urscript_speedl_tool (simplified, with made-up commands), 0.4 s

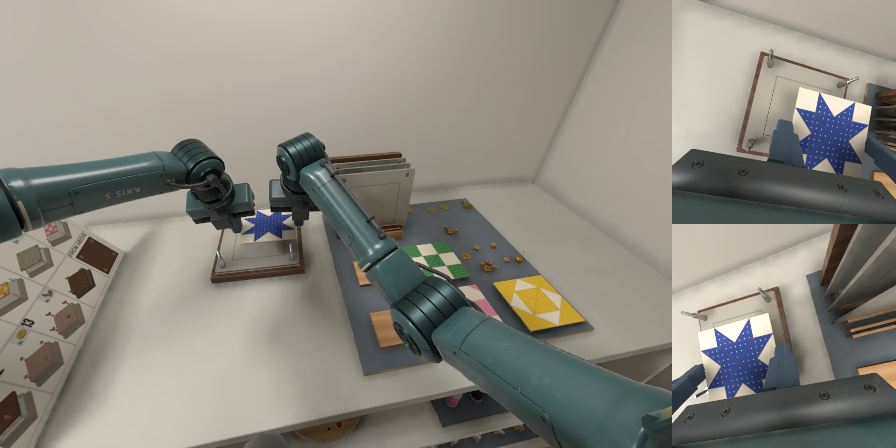R -81 391 519, -13 90 41, 99 7 14, 0. L -212 392 497, -1 91 42, 98 -7 17, 0. Base. Head -12 38. Camera 494, 0 61 79, 100 0 0

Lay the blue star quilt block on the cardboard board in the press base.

right: speedl(in_tool([0.030, -0.034, 0.017, -0.01, 0.00, 0.01]), a=5)
right: rq_move(255)
left: speedl(in_tool([0.034, -0.031, 0.011, 0.00, -0.02, 0.01]), a=5)
left: rq_move(255)
set_base([0.000, 0.000, 0.000])
set_head([0.00, 0.00])
